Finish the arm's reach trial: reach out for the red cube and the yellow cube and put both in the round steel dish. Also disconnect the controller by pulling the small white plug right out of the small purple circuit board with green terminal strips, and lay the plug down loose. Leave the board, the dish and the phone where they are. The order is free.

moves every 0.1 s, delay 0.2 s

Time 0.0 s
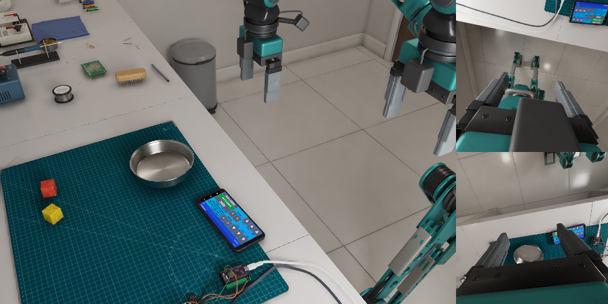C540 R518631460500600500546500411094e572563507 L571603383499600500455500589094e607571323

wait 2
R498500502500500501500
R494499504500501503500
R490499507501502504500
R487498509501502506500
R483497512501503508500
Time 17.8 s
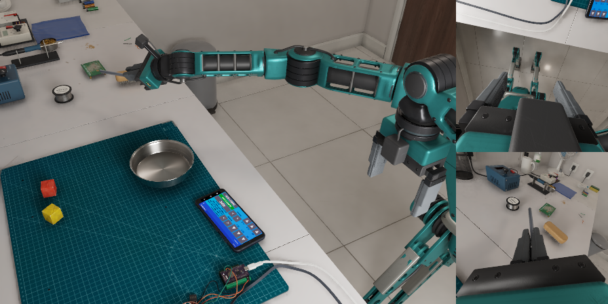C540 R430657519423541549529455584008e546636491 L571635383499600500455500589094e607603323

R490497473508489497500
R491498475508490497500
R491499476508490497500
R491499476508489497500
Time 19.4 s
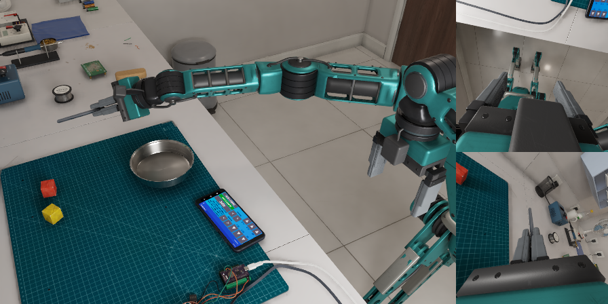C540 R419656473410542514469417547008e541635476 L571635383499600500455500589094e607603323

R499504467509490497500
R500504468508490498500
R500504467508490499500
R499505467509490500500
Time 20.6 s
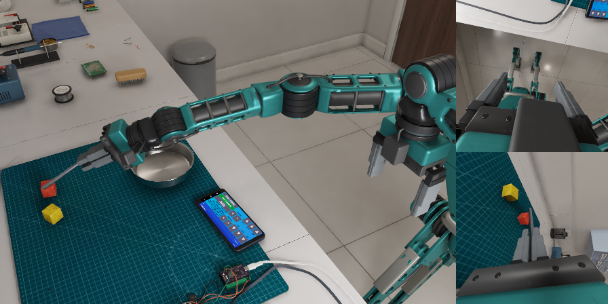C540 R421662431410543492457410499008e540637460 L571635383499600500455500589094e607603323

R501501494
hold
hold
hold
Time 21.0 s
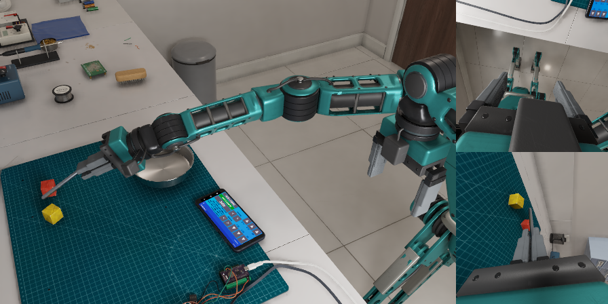C540 R421663428410543491457410495008e540637459 L571635383499600500455500589094e607603323

R499501501
R498502500
R498503499
R498504499500501501500
R497505500
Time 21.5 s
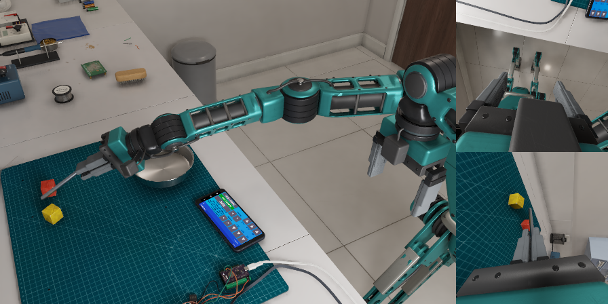C540 R421663428410543491457410495008e540637457 L571635383499600500455500589094e607603323

R497506499501501501500
R497506498
R498507498500501500500
R500508498
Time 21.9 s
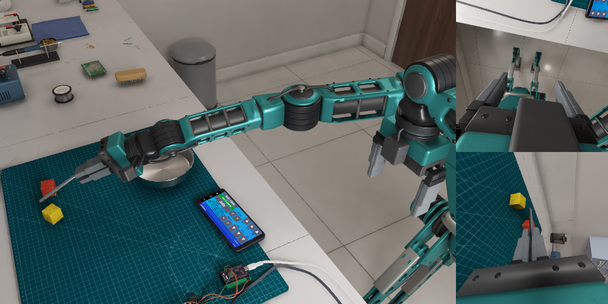C540 R419666427409542493459409495008e540639450 L571635383499600500455500589094e607603323

R501506498e500502501
R502504496e499500510
R503503495
R503502494
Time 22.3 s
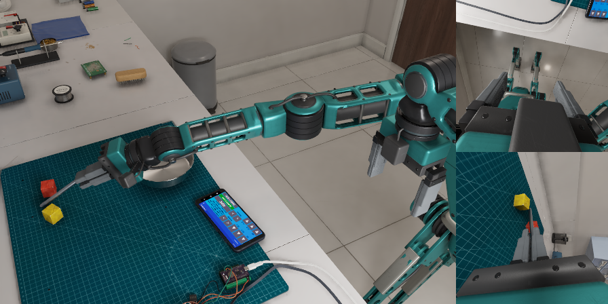C540 R420669426409542493458409495008e541640448 L571635383499600500455500589094e607603323

R503501494
R504500494500497500500
R504500492500495499500
R504500492500494499500
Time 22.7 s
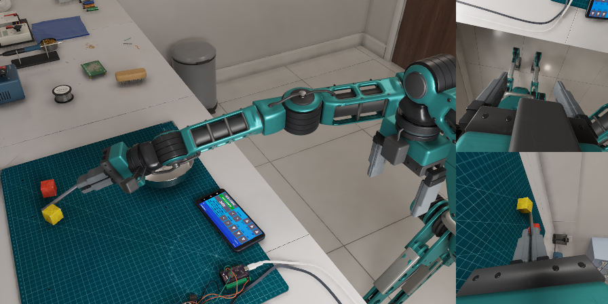C540 R421669423409542492459409495008e540640453 L571635383499600500455500589094e607603323

R504499491500493499500
R504499493500493499500
R504499492500493499500
R503500494500494499500
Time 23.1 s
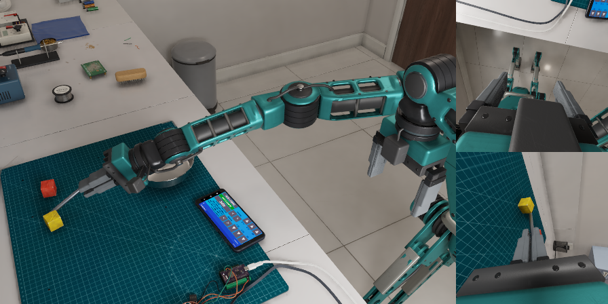C540 R423669420411543483458410490008e540639457 L571635383499600500455500589094e607603323

R503500495500495499500
R503500496500496500500
R502500497500497500500
hold
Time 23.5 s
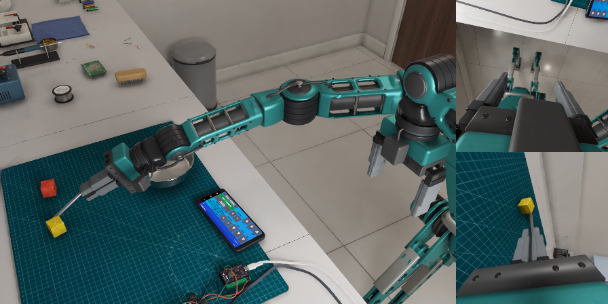C540 R425669417414544476458410487008e540639459 L571635383499600500455500589094e607603323

hold
R500500500
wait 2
R501500498500499500500
R502500497500498500500
R503500496500497499500
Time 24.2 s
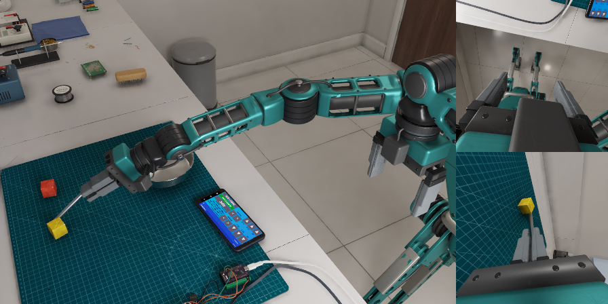C540 R425669417414544475458410486008e540639460 L571635383499600500455500589094e607603323

R505500494500495499500
R507500493500493500500
R507501493500493500500
R507501493500493500500
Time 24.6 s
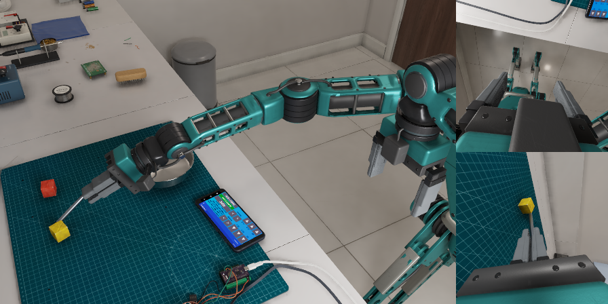C540 R427669415416545470458411484008e540639463 L571635383499600500455500589094e607603323

R507500493500492500500
R507500495500492500500
R508500494500492500500
R508500493500492500500
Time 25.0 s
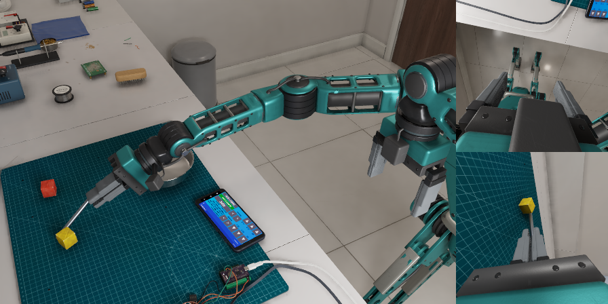C540 R430669412420545460460411479008e540640466 L571635383499600500455500589094e607603323

R508500493500492500500
R508500494500492500500
R508500494500493500500
R508500495500493500500
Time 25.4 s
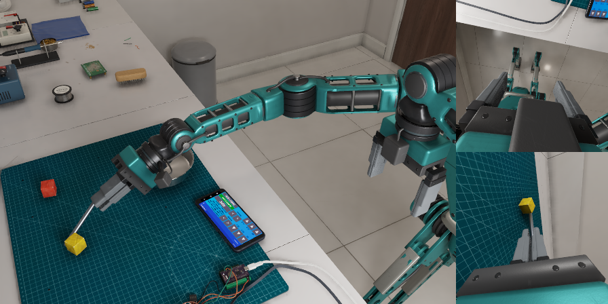C540 R433669409426545451463411474008e540642469 L571635383499600500455500589094e607603323

R508500495500492500500
R509500495500492500500
R509500495500492500500
R509500496500492500500
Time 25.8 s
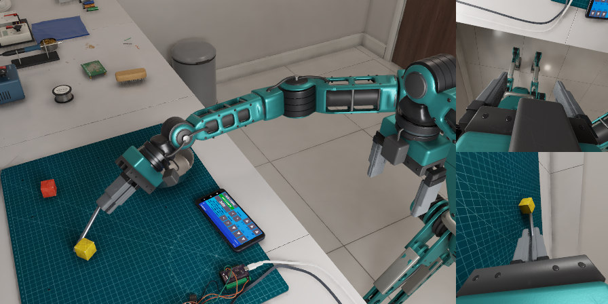C540 R437669407432545442467411470008e541644471 L571635383499600500455500589094e607603323

R509500497500493500500
R509500496500493500500
R509500496500492500500
R509499496499492500500
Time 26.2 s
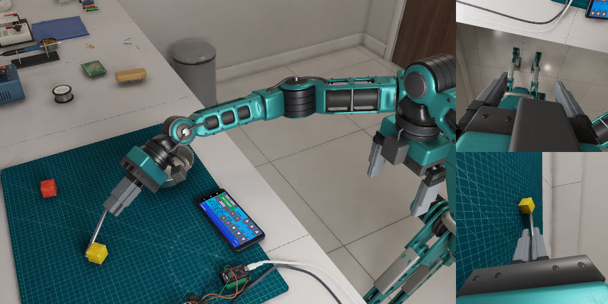C540 R441669405439545435470411466008e541646472 L571635383499600500455500589094e607603323

R509499497499492500500
R509500498500492500500
R510500497500493499500
R510500497500493499500
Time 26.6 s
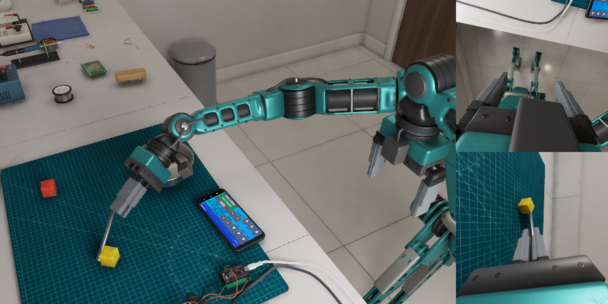C540 R445669404447545427475410463008e542647473 L571635383499600500455500589094e607603323

R509500498500492500500
R508500499500493500500
R508500499500495500500
R506500500500496500500
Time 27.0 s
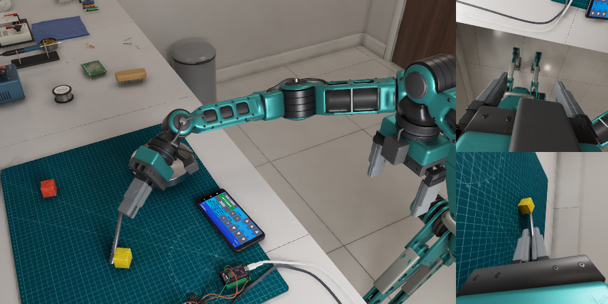C540 R450669403456545422479411461008e542647473 L571635383499600500455500589094e607603323

R504500500500497500500
R502500499
hold
hold
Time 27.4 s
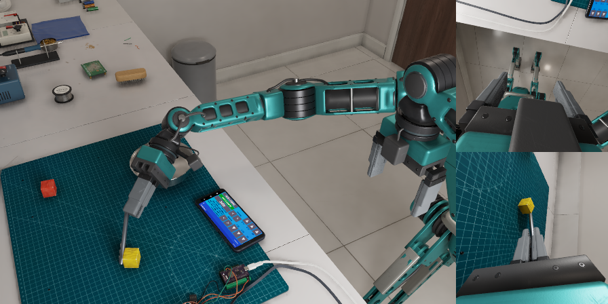C540 R452669403460545420481411459008e542648474 L571635383499600500455500589094e607603323

R497500502500501500500
R494500504500502500500
R491499505500504500500
R489498507500506500500
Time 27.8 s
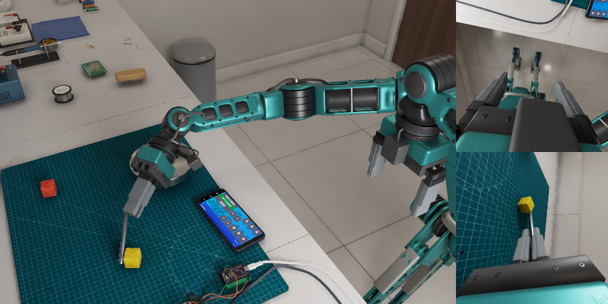C540 R451669403459545420480411460008e542647473 L571635383499600500455500589094e607603323

R486498510500508500500
R482498512500510501500
R482497512500510501500
R482498513500510500500
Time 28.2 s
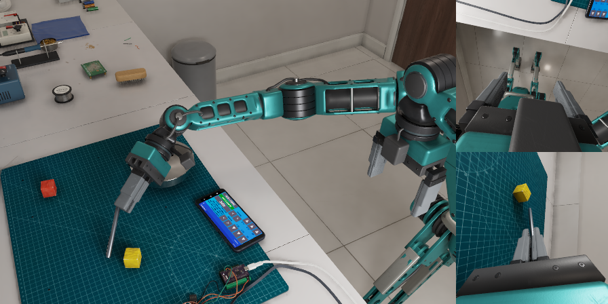C540 R444668407450545426476411462008e541646472 L571635383499600500455500589094e607603323

R483498513500511500500
R483497514500511500500
R484497515500512501500
R485497513500512501500
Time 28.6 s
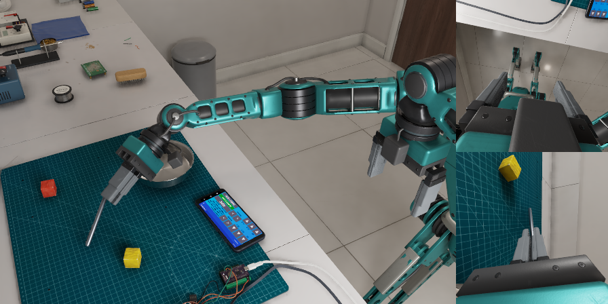C540 R437667413439545435470411467008e541644469 L571635383499600500455500589094e607603323

R486496512499512500500
R487496510499512500500
R488497509500512500500
R489497507500512500500
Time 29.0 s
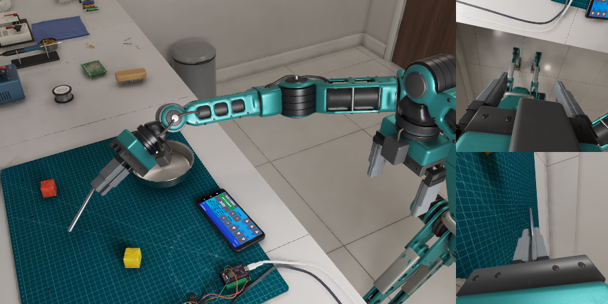C540 R430666418427544447465410473008e541642469 L571635383499600500455500589094e607603323

R491497506500512501500
R492497506500512501500
R493496507500512500500
R493496507500512500500
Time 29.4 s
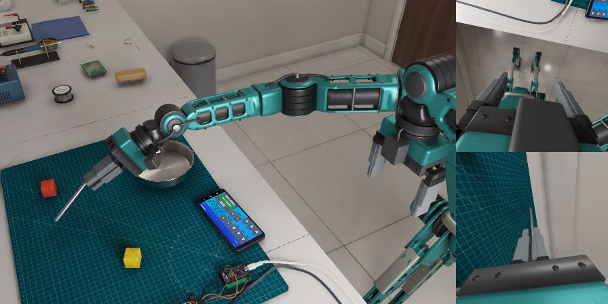C540 R426664422419543461462410480008e540639467 L571635383499600500455500589094e607603323

R494496509499512501500
R495497511499513501500
R496498514500513500500
R496498516500512501500
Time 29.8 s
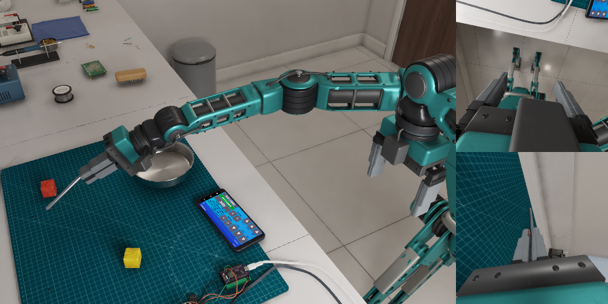C540 R423663426412542477459409488008e540636465 L571635383499600500455500589094e607603323

R495499520499512501500
R494500521499511501500
R493500520500510501500
R493500520500510501500
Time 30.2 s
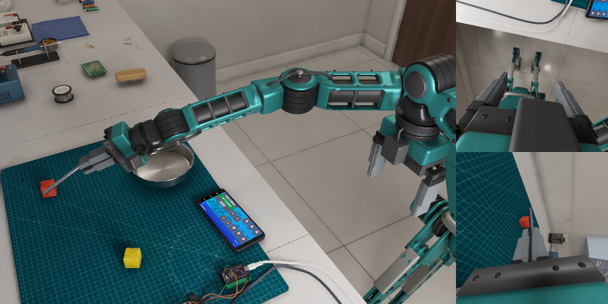C540 R421662434409541493459409495008e540635463 L571635383499600500455500589094e607603323

R494501517500508501500
R495501514500506501500
R496501510500505501500
R498500507500504500500
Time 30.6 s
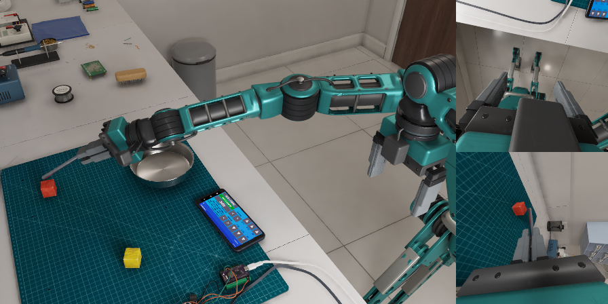C540 R418662442408540504460408500008e540637457 L571635383499600500455500589094e607603323

hold
hold
hold
R500500500501499500500
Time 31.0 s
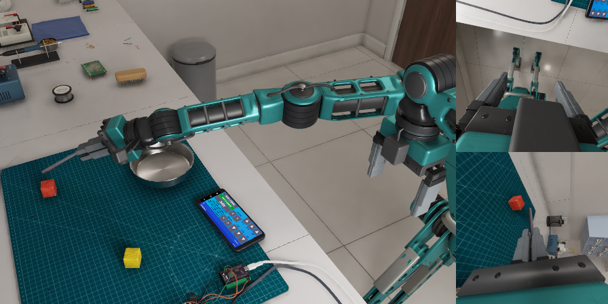C540 R417662443409540507460408502008e540637453 L571635383499600500455500589094e607603323

R500501500502499501500
R499501501503498501500
R500503501505497500500
R500504501506497500500
R500504501506497500500
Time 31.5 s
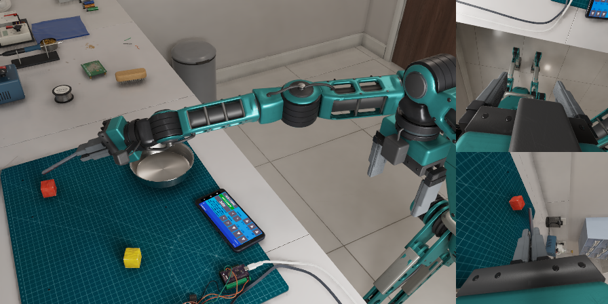C540 R417663443408539507461408497008e540638456 L571635383499600500455500589094e607603323

R500505500505497500500
R500505501504498501500
R500506500503499501500
R499505500503499500500
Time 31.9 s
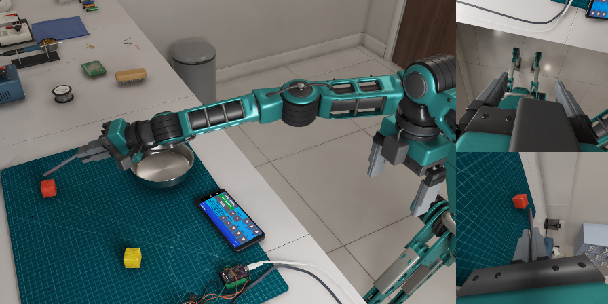C540 R417665444408538506462408488008e540639457 L571635383499600500455500589094e607603323

R499505500
R500505499501499500500
R500504498
R500503497
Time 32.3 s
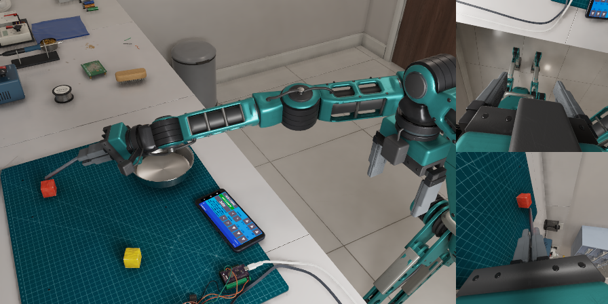C540 R417667444407537506462409484008e540640455 L571635383499600500455500589094e607603323

R501502495
R501501495
R501500495
R501500494499499500500
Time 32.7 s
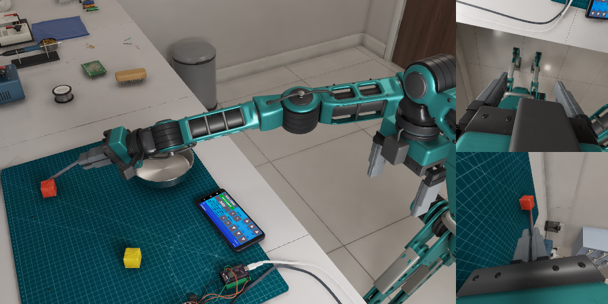C540 R417669442407537506462409483008e540641454 L571635383499600500455500589094e607603323

R501500494498497499500
R502500495498494499500
R502500494498492499500
R502501494498492499500
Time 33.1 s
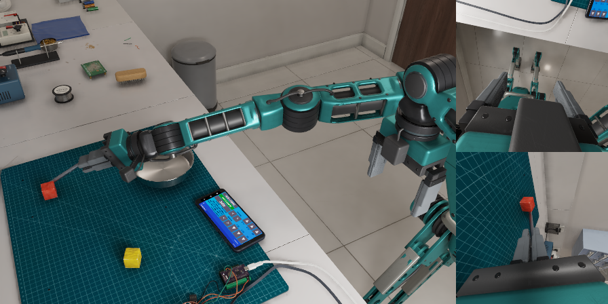C540 R418669440408538502462409484008e540640457 L571635383499600500455500589094e607603323

R503501493498493499500
R503500496498494499500
R502499496499495499500
R501500497499497500500
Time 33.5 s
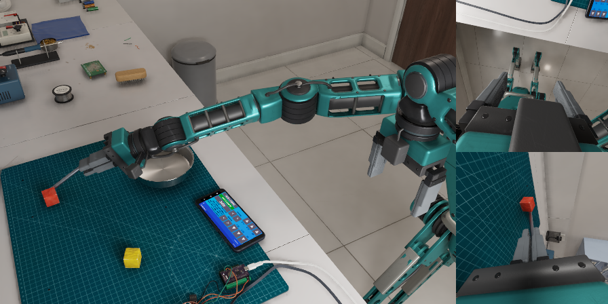C540 R419669437409539490463409482008e540640463 L571635383499600500455500589094e607603323

R501500497
R500500499500499500500
hold
hold
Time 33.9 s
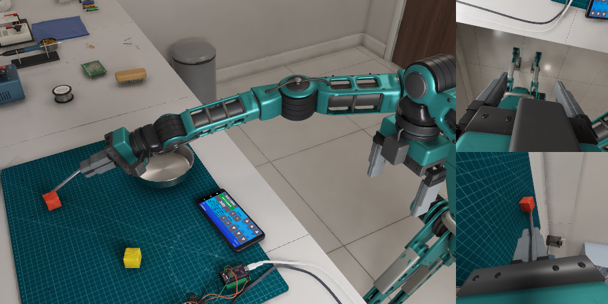C540 R420669436409539486463409482008e540640464 L571635383499600500455500589094e607603323

hold
R501500499500499500500
R502500498499498499500
R502500498499497499500
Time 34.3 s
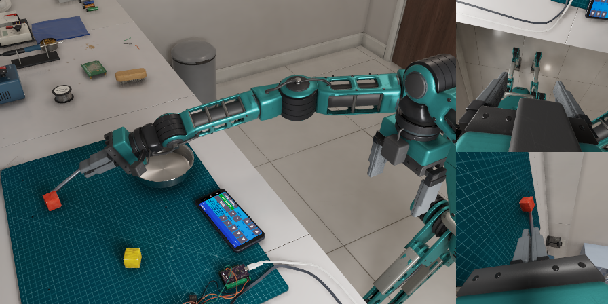C540 R420669436409540485463409481008e540640464 L571635383499600500455500589094e607603323

R502501496499495499500
R503501495498494499500
R504500494498493499500
R504500494498493498500
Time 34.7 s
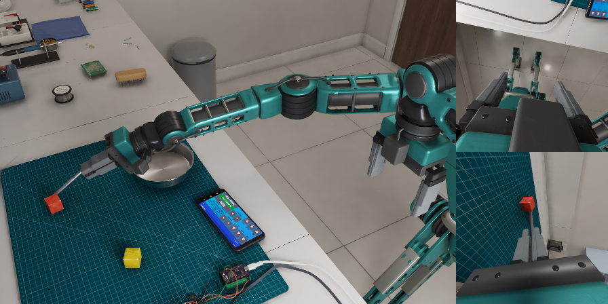C540 R421669434411541478463409481008e540640466 L571635383499600500455500589094e607603323

R503500495499493498500
R504500494499492499500
R505500494498492499500
R505500495498493498500
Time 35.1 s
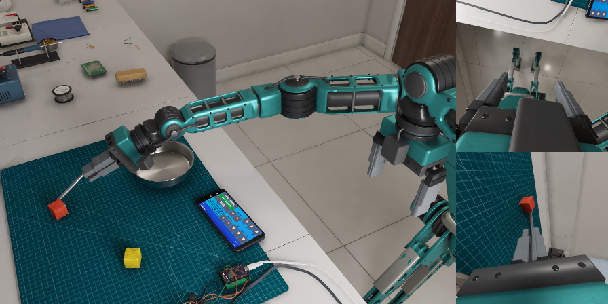C540 R423669431416542467463410479008e540642467 L571635383499600500455500589094e607603323

R505501495499492498500
R505501495499492498500
R506500495499493498500
R506499495499493499500
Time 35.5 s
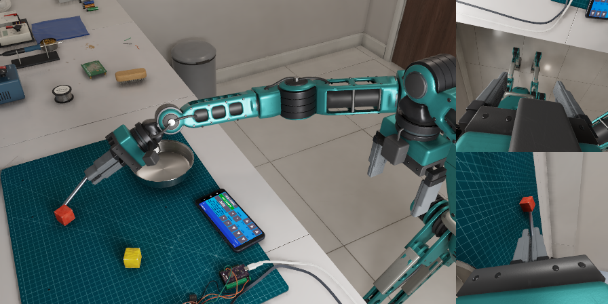C540 R425669429421544457463410477008e540643467 L571635383499600500455500589094e607603323

R505500496500492500500
R504501496500493500500
R504500496500494500500
R503500498500496500500
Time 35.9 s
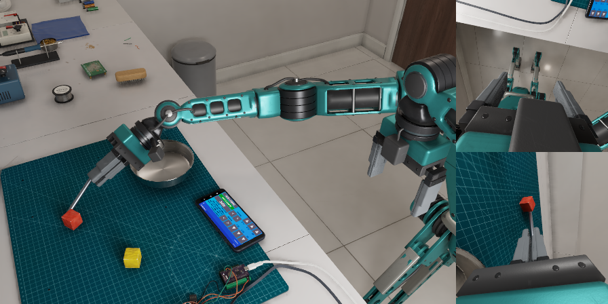C540 R427669427427544448465410473008e540643465 L571635383499600500455500589094e607603323

R502500499500497500500
hold
hold
hold
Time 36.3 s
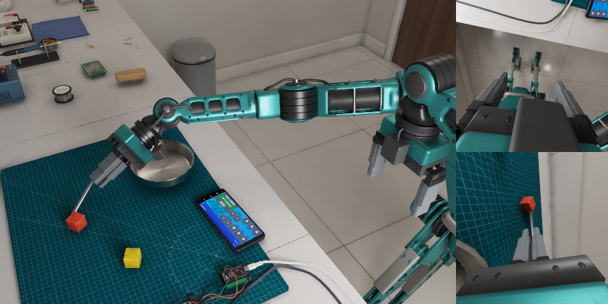C540 R428669427430544444466410471008e540642463 L571635383499600500455500589094e607603323

R501499499500499500500
R503499499500498500500
R504499498500497500500
R506500497500495500500
R507500496500494500500
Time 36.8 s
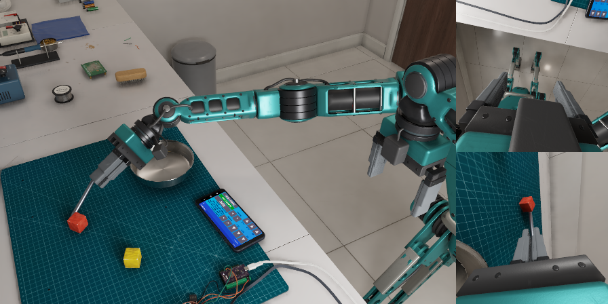C540 R429669426431544443467410471008e540642465 L571635383499600500455500589094e607603323

R508500497500493500500
R509500496500492500500
R510500496500492500500
R510500496500492500500
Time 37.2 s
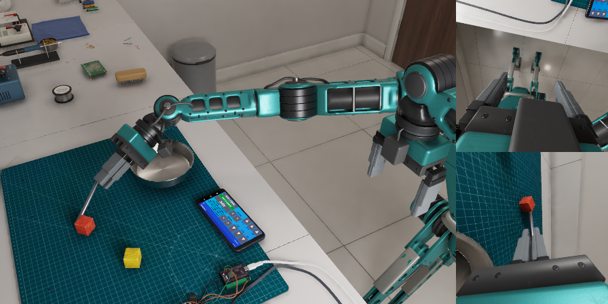C540 R432669425437544436470410467008e540642465 L571635383499600500455500589094e607603323

R510500497500492500500
R511500496500493500500
R511500497500493500500
R511500498500492500500
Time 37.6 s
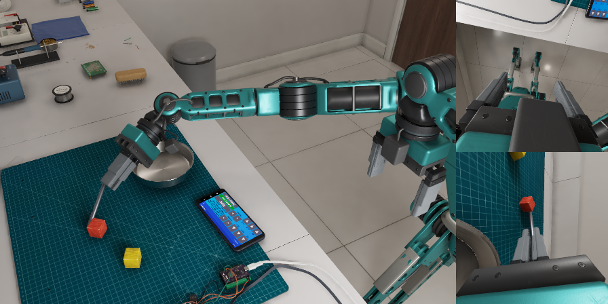C540 R437669423445544429474410464008e540643468 L571635383499600500455500589094e607603323

R511499497500492499500
R509500498500494499500
R508501499500495500500
R506501499500496500500
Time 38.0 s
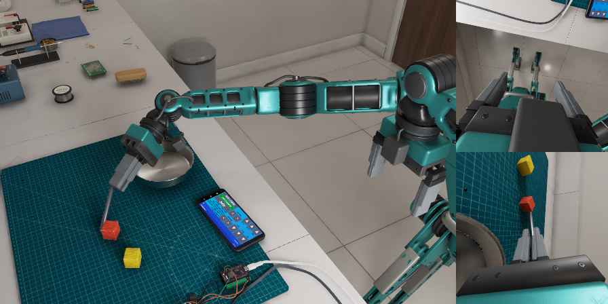C540 R441669422453545424478410461008e540643467 L571635383499600500455500589094e607603323

R504500499500497500500
hold
hold
hold
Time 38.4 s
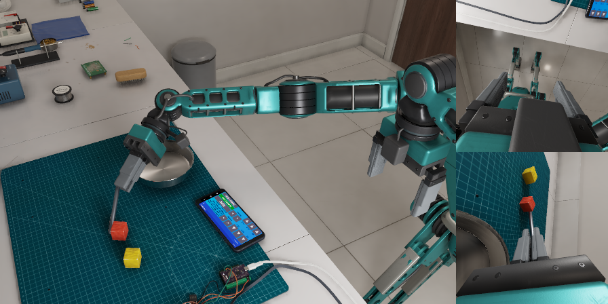C540 R444669421458545421480411460008e540643468 L571635383499600500455500589094e607603323

R496499500499503500500
R492498500499506499500
R489496502499509499500
R486494502499511499500
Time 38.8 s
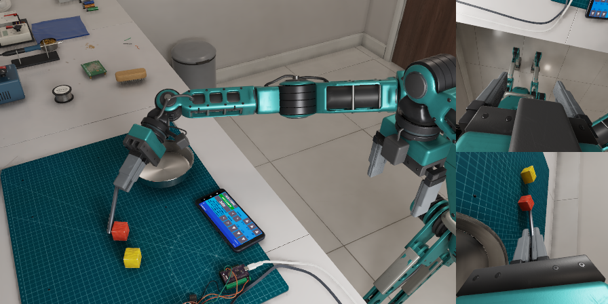C540 R442669422455544423478410462008e540643468 L571635383499600500455500589094e607603323

R483494506499514498500
R481493508498517497500
R483493513496518496500
R484493517495517496500
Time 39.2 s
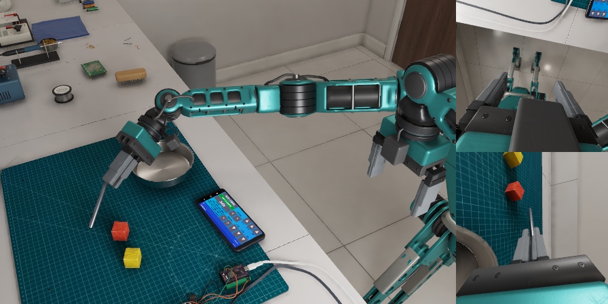C540 R435666424441545433467411469008e541642469 L571635383499600500455500589094e607603323

R485493521495517497500
R486494522494517497500
R488494525494517496500
R489495527494517496500
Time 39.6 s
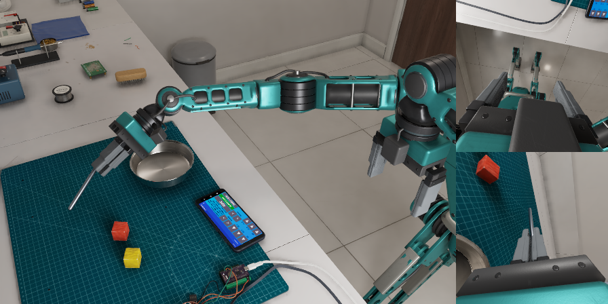C540 R428663432427543447456411487008e541641472 L571635383499600500455500589094e607603323

R490496528493517496500
R491497529493517496500
R492497529493516497500
R493497530493516497500
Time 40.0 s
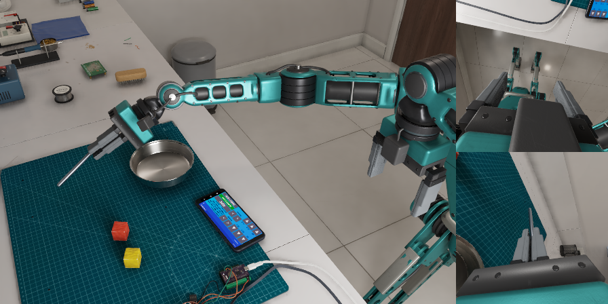C540 R424661445418544463450414508008e541639476 L571635383499600500455500589094e607603323

R495497533492517497500
R497497533492517498500e503490511 Le500501500
R498497533492516498500
R499497533491516499500
